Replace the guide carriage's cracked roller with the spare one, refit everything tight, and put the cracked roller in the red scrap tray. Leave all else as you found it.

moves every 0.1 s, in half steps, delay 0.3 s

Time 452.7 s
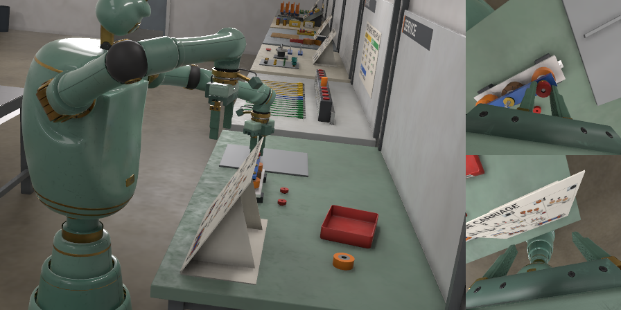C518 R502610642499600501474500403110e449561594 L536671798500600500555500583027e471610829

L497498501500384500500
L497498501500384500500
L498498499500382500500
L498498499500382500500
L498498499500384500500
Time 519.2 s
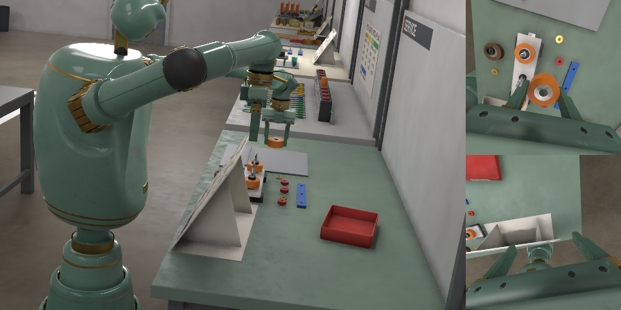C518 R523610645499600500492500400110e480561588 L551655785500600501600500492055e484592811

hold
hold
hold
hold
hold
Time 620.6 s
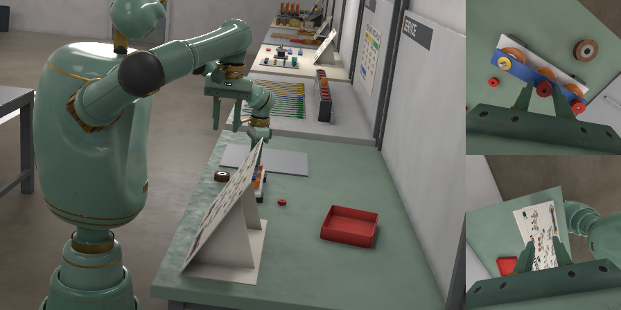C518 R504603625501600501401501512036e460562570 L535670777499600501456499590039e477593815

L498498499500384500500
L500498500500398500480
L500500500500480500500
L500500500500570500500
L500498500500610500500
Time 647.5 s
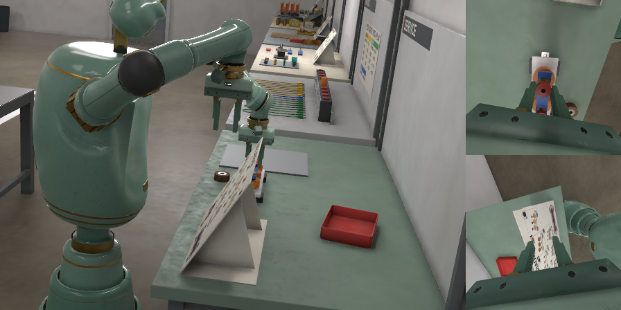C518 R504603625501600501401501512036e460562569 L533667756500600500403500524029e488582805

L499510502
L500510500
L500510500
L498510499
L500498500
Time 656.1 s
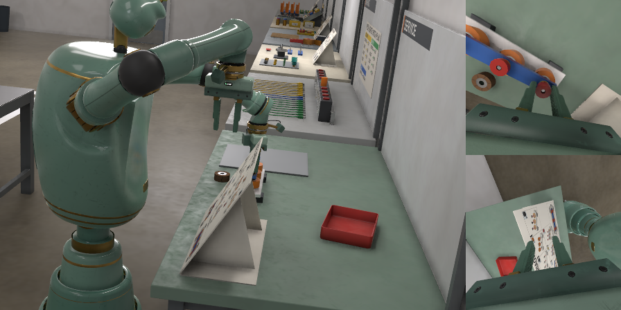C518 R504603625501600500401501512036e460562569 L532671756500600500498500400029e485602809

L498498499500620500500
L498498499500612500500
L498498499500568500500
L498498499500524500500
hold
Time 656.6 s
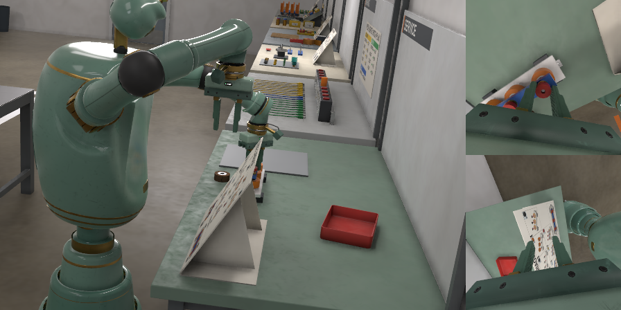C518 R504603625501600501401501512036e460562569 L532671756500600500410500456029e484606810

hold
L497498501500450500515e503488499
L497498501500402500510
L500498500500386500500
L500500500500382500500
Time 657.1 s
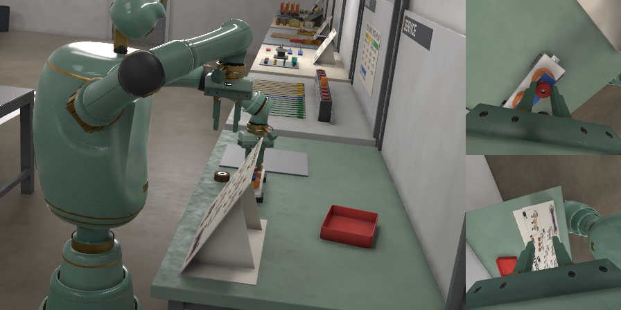C518 R504603625501600501401501512036e460562569 L532671756500600500412500452043e485605810

L500500500500382500500
L498500499500382500505
L498498499500384500500e503484499
L500498500500382500500
L500500500500384500500
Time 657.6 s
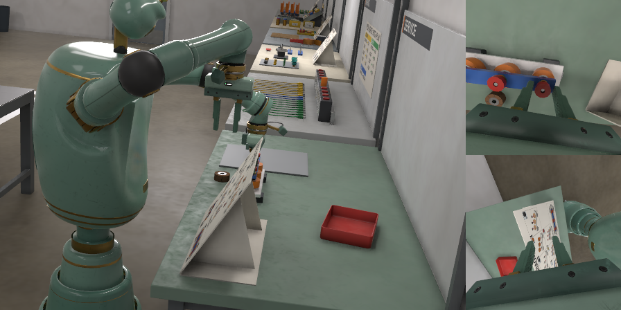C518 R504603625501600501401501512036e460562569 L532671756500600499503499400039e485603809

L497500501500382500500
L500498500500382500500
L500500500500382500500e503482499
L500498500500384500500
L498498499500384500500
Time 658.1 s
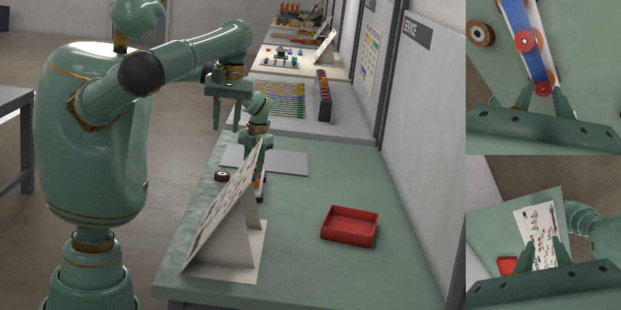C518 R504603625501600501401501512036e460562569 L532671755501600500591499459039e486599809

L498498499499384502500
L498498499500384500500
L497500501500384500500
L500500500500384500500e504482495
L500500500500382500500
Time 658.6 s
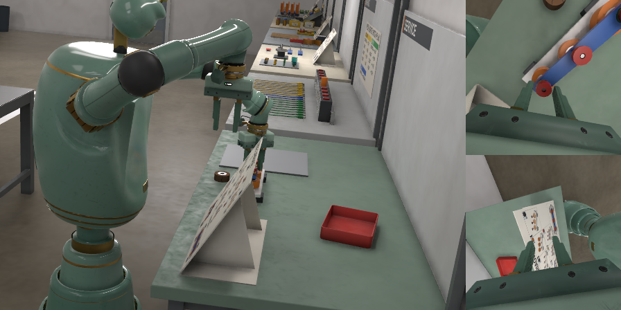C518 R504603625501600501401501512036e460562569 L532671755500600501577499563039e487595808

L500498500500382500500
L497498501498384499500
L498498499498384499500
L500498500500384500500
L500500500500384500500e506478492
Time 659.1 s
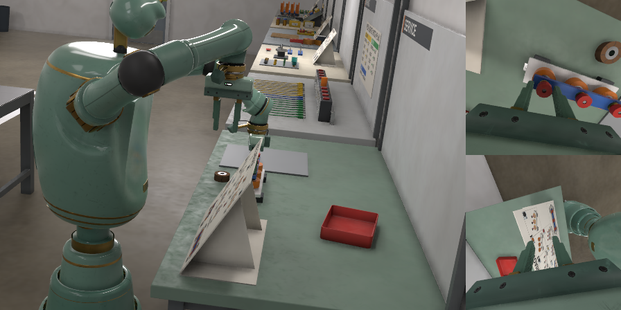C518 R504603625501600501401501512036e460562569 L532671755500600501477499597039e487592808

L500500500500384500500
L497498501500398500480
L497500501500480500500
L500500500500568500500
L500500500500608500500
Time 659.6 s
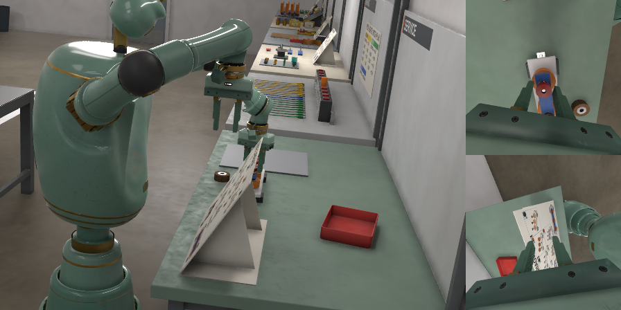C518 R504603625501600501401501512036e460562569 L532671756499600500404499528030e488587806

L501500498500616500500
L501500498500614500500
L501500498500614500500
L501498498500614500500
L501498498500614500500e499508502
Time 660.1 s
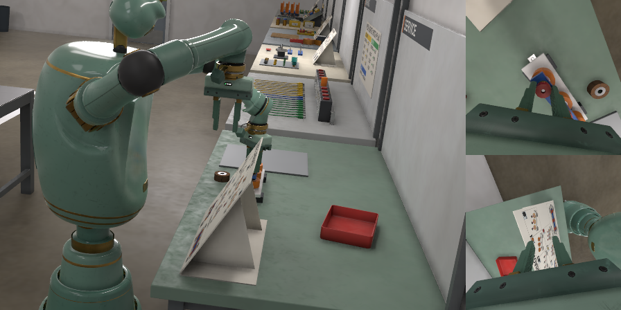C518 R504603625501600501401501512036e460562569 L532671756500600501460499592029e487591807

L501498498500614500500
L501498498500614500500
L501498498500614500500
L501498498500616500500
L499498497500616500500
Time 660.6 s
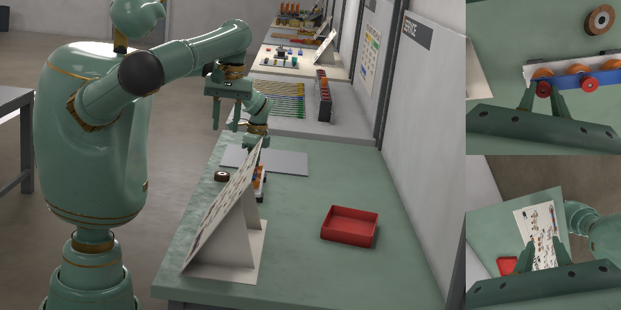C518 R504603625501600501401501512036e460562569 L532671756500600501561499579029e486594808

L499498497500616500500
L499500497500614500500e500506500
L499500497500616500500
L499500497500614500500
L499500497500616500500
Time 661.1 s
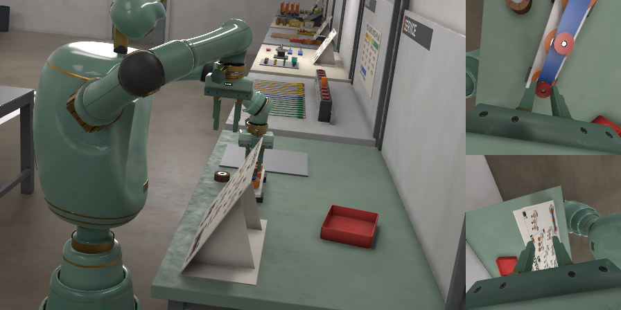C518 R504603625501600500401501512036e460562569 L532671756501600500598499482029e486598809

L499500497500616500500
L497500497500614500500
L497500497500614500500
L496500498500614500500e501506498
L496500498500616500500
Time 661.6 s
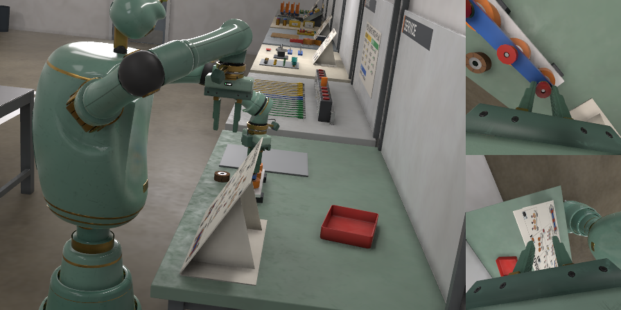C518 R504603625501600501401501512036e460562569 L532671756500600499530499405029e485602809

L496500498500616500500
L498500499500614500500
L498498499500598500515
L498498499500520500510
L498498499500432500500
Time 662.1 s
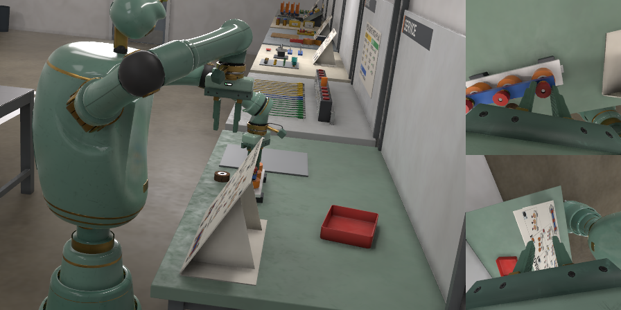C518 R504603625501600501401501512036e460562569 L532671756500600499430499428029e485604809

L500500500500392500500
L500500500500386500500e503484499
L500500500500386500500
L498498499500384500500
L498498499502386501500
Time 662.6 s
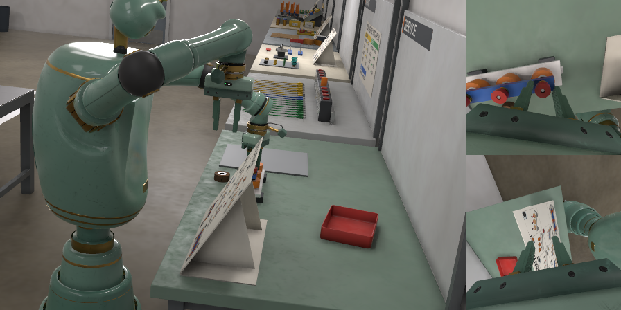C518 R504603625501600501401501512036e460562569 L532671756500600499471499404039e485603809

L498498499500386500500
L500500500500384500500
L499500502500386500500e503484499
L499498502500386500500
L500498500500386500500
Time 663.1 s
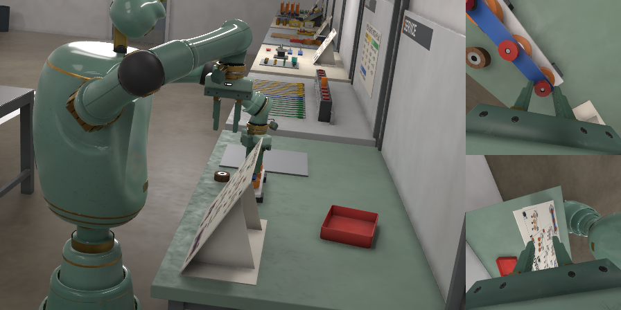C518 R504603625501600501401501512036e460562569 L532671755501600500572499430039e485600809

L498498499500386500500
L500498500500386500500
L500498500500386500500
L498500499500386500500e503482497
L499500497500386500500
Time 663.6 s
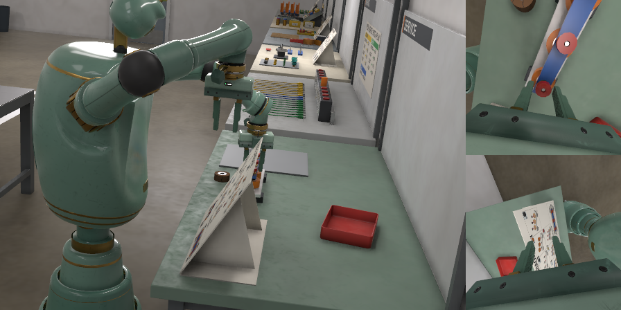C518 R504603625501600501401501512036e460562569 L532671755501600500595499531039e486597809

L500498500500386500500
L499498502500386500500
L498500499498386499500
L498500499498386499500e505484493
L500498500500386500500
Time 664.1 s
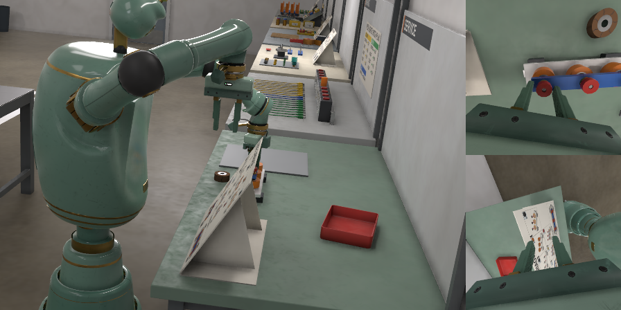C518 R504603625501600501401501512036e460562569 L532671755500600501518499598039e487593808

L500498500500386500500
L498498499498386499500
L497498501498386499500
L499500502500394500500
L500500500500434500500
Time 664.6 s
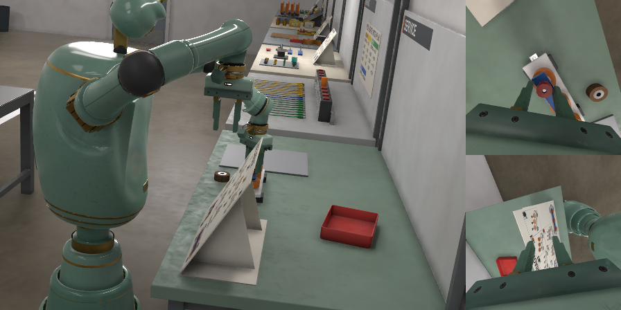C518 R504603625501600501401501512036e460562569 L533671755500600500421500562039e488589807

L500498500500478500500
hold
hold
L498500499500550500480
L498500499500600500500e499508502
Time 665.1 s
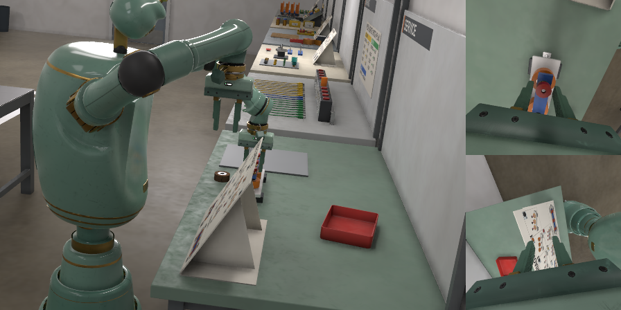C518 R504603625501600501401501512036e460562569 L532671756500600500401500515039e488587806

L500500500500618500500
L500500500500616500500
L502500501500618500500
L502500501500616500500
L502500501500618500500
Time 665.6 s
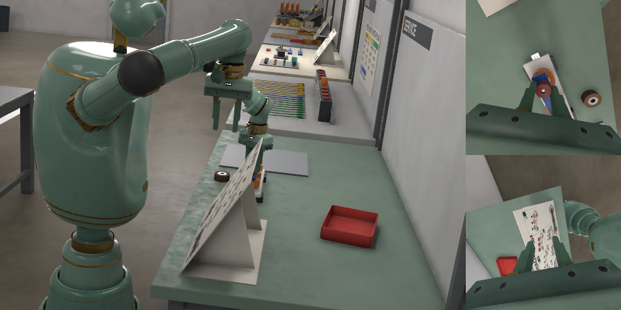C518 R504603625501600501401501512036e460562569 L532671756500600501443499582029e488590807

L503500499500618500500
L501500498500616500500
L501500498500618500500e500508500
L501500498500618500500
L502500496500618500500
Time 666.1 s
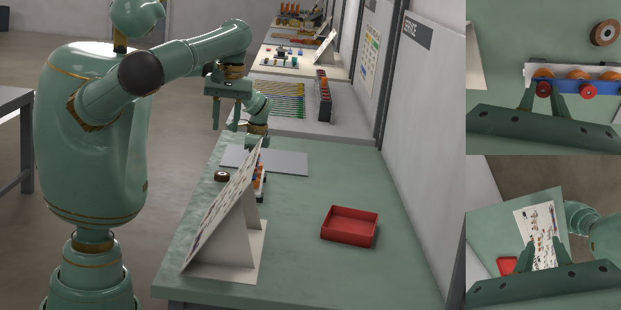C518 R504603625501600501401501512036e460562569 L532671756500600501548499588029e487595808

L502500496498618499500
L500500496498618499500
L500500496500618500500
L500500496500616500500
L497500497500616500500e500506500
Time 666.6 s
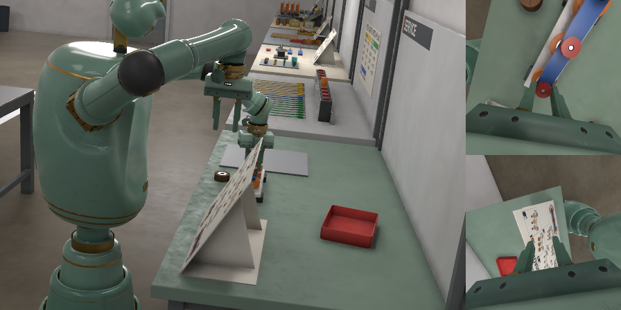C518 R504603625501600500401501512036e460562569 L532671756501600500600500496029e486598809

L497500497499618502500
L497500497499618502500
L497500497497618501500
L497500497500618500500
L497500497500616500500
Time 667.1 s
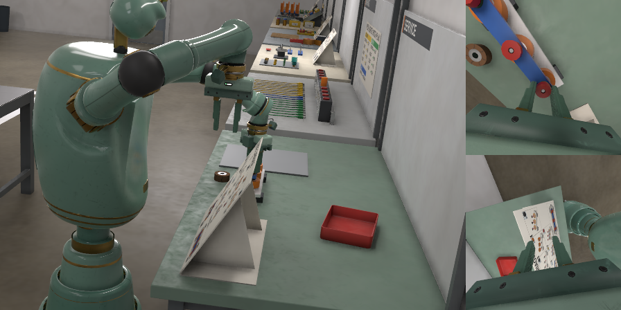C518 R504603625501600501401501512036e460562569 L532671756500600500541500409029e486601809

L497500497499616502500
L496500498499618502500e497508501
L496500498500618500500
L498500499500602500515
L498500499500518500511
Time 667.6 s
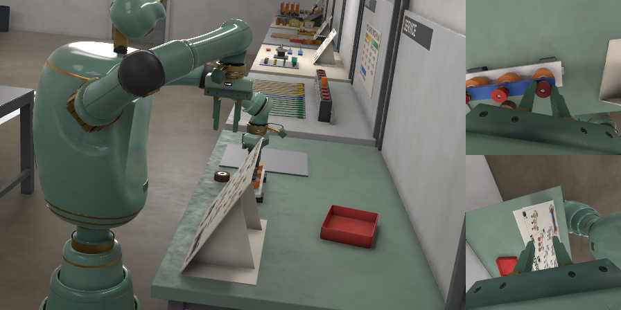C518 R504603625501600501401501512036e460562569 L532671756500600500436500423029e485604809

L498500499500430500500
L498500499500390500500
L500498500500384500500e505482498
L500498500500382500500
L500498500498382499500
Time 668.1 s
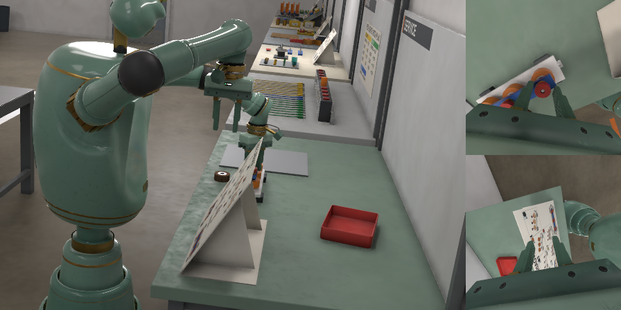C518 R504603625501600501401501512036e460562569 L532671756500600500440500420040e485605809

L499498502500384500500
L499498502500384500500
L500498500500382500500
L498498499500382500500e503484497
L498500499500382500500
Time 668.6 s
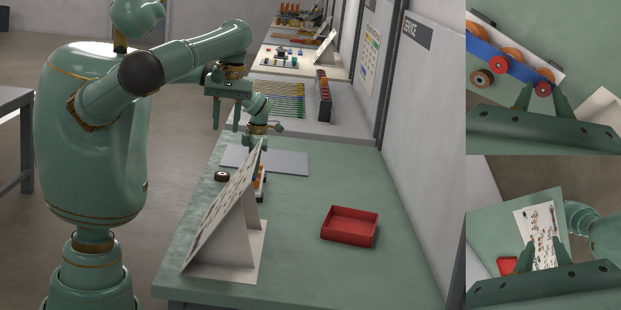C518 R504603625501600501401501512036e460562569 L532671756500600499546499411040e485601809

L500500500500384500500
L500500500500384500500
L500500500500382500500
L498500499500382500500e503482499
L498498499500384500500
